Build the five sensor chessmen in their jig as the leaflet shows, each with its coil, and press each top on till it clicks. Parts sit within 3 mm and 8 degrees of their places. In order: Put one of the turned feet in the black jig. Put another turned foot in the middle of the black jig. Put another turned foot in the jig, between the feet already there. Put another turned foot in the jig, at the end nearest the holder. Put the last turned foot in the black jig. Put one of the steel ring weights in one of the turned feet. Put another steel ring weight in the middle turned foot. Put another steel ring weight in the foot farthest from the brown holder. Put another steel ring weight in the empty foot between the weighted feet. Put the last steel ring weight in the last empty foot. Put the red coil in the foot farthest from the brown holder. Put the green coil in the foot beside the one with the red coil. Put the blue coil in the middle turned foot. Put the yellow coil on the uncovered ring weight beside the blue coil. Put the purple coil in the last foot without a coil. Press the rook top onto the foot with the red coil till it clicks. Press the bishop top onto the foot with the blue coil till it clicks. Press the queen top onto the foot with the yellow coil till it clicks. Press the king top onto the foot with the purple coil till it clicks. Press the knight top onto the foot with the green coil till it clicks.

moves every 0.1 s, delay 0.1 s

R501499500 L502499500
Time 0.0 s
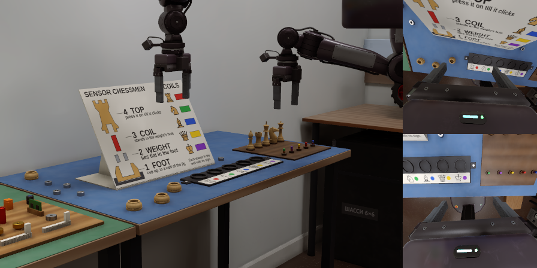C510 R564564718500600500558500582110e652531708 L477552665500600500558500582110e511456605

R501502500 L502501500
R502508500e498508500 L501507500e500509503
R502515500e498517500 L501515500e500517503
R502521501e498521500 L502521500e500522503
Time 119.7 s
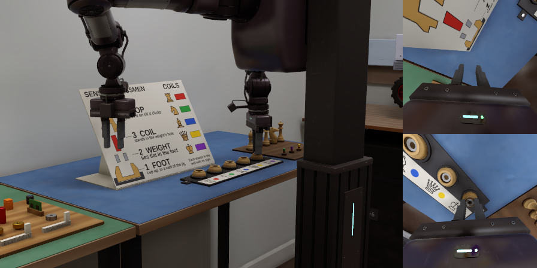C510 R542603723500600500478500597022e598490747 L439580631500600500596500471028e439481564

hold
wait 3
R501498500
R502495501500500500494
R506491505
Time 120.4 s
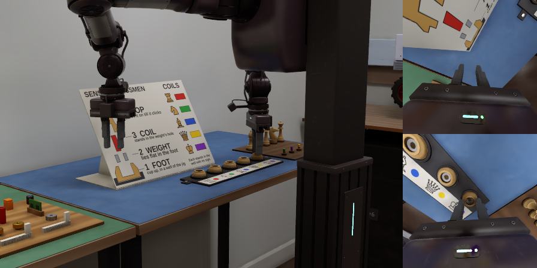C510 R542602723500600500477500597028e598489747 L439580631500600500596500471028e439481564

R512489510
R523489521
R534491531e547498488
R539493536e548499484
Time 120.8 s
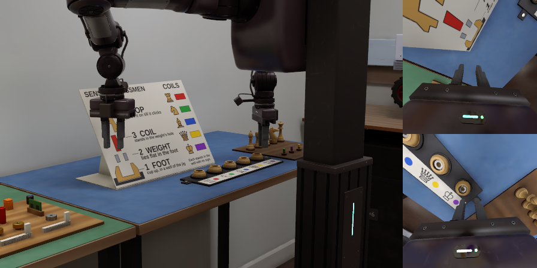C510 R550598730500600500477500597022e607487746 L439580631501600500596500471028e439481564

R541496538e540496483
R540497539e535495483
R540497538e531496483
R539497537e525498484
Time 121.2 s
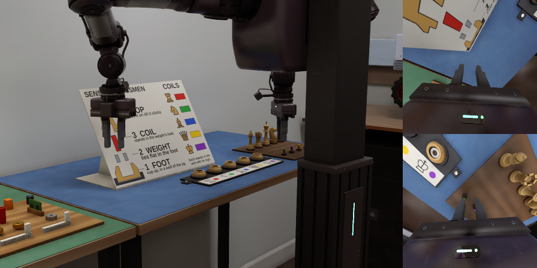C510 R568596748500600500477500597022e627485738 L439580632500600500596500471028e439481564

R539498537e519498487
R538499535
R534500532
R527503525
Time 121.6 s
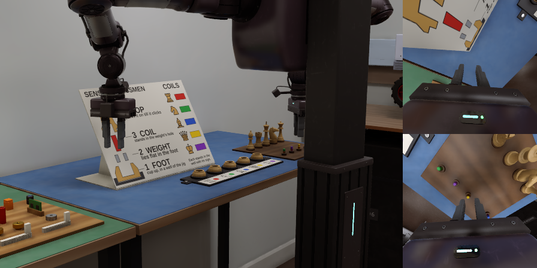C510 R585596764500600500477500597022e636485732 L439580632500600500596500471028e439481564

R519505517
R509506508
R502506502
hold
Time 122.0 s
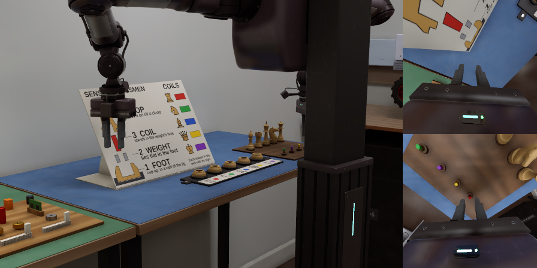C510 R591598771500600500477500597022e637485731 L439580632500600500596500471028e439481564

hold
hold
R500500499
R500500499
hold
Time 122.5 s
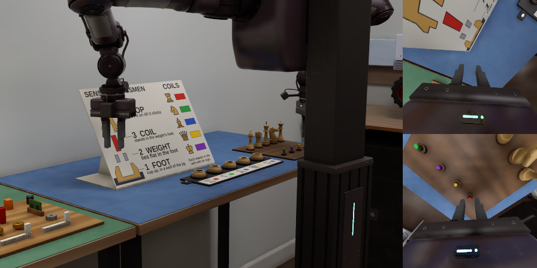C510 R591599771500600500477500597022e636485731 L439580632500600500596500471028e439481564

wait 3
R500499498
hold
R500499499
hold
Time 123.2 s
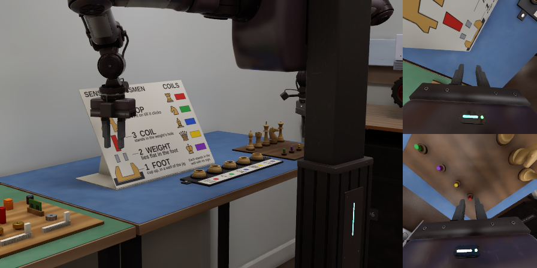C510 R591599771500600500477500597022e636485731 L439580632500600500596500471028e439481564

hold
R500504499
R499509499
R499510499
R500508499500500501478
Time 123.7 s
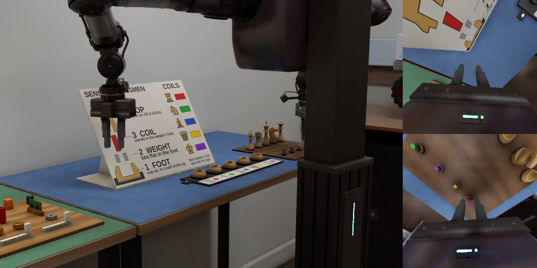C510 R591602771500600500477500597022e635485732 L439580632500600500596500471028e439481564

R501505499
R500502499
hold
hold
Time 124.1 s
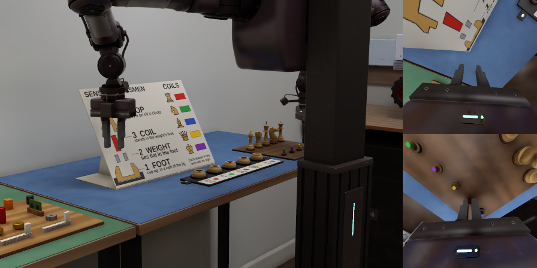C510 R591604771499600500478500597007e634486733 L439580632500600500596500471028e439481564

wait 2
R500492499
R499484498
R494480492
R488479484
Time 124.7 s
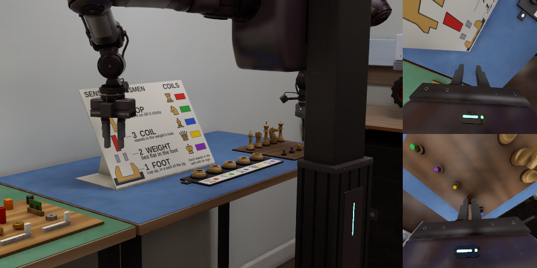C510 R590601771499600500477500597007e636485732 L439580632500600500596500471028e439481564

R477483473
R468488464
R464493460
R463496459
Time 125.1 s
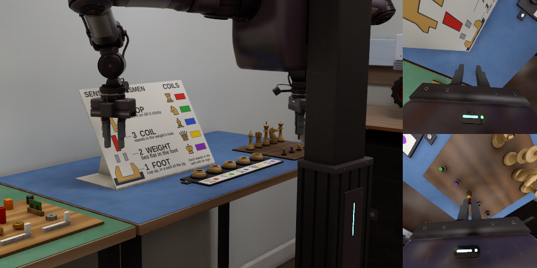C510 R581593759499600500478500597007e637485731 L439580632500600500596500471028e439481564

R463498459e476500518
R464498459
R464497460500500500500
R464499458
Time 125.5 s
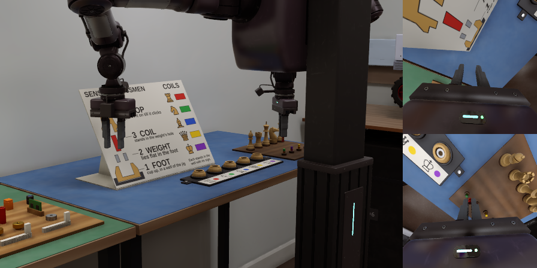C510 R564592742500600500478499597007e628485737 L439580632500600500596500471028e439481564

R464499459
R464499459e451505517
R464498459e445504514
R464498459
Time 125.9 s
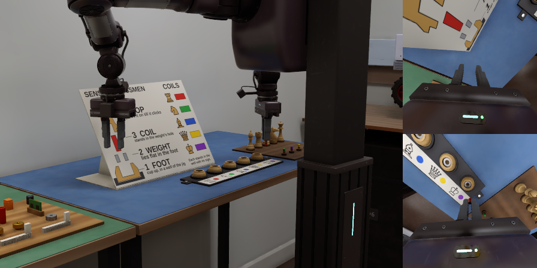C510 R548592723500600500478500597007e609487745 L439580632500600500596500471028e439481564

R464498459
R464499459
R464499460
R464499459e441509488
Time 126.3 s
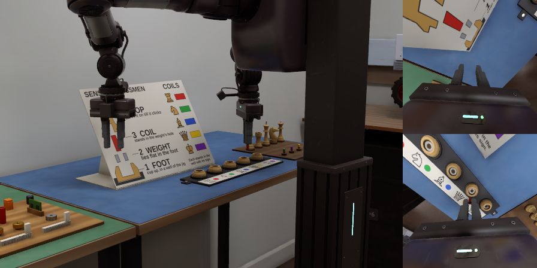C510 R531591705500600500477500597007e583492747 L439580631500600500596500471028e439481564

R464498459e443506484
R464498459e443502478
R465499460e446498474
R465499461e451499470
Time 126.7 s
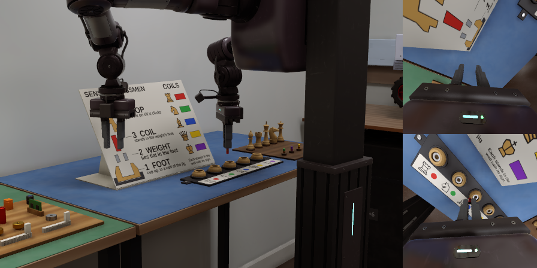C510 R514591687500600500478500597007e557495740 L439580631501600500596500471028e439481564

R467500462e455497467
R471501465e461493468
R477503474
R484506482
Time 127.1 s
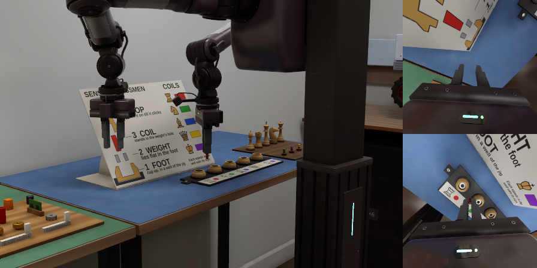C510 R499591670500600500478500597007e536493725 L439580631501600500596500471028e439481564

R493507491
R500506498
R502503500
R502501500
